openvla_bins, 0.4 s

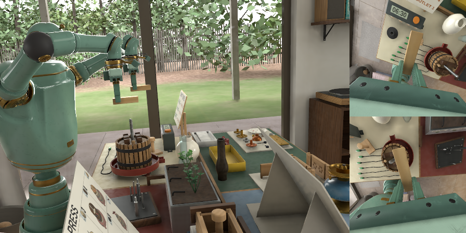R -226 -70 1263, 7 97 22, 23 19 -95, 23. L -200 -146 1582, 8 97 23, 24 20 -95, 23. Base. Camera 1332, -7 -97 -22

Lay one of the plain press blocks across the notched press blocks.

154 145 169 128 130 129 0 128 128 128 128 128 128 30 128 128 128
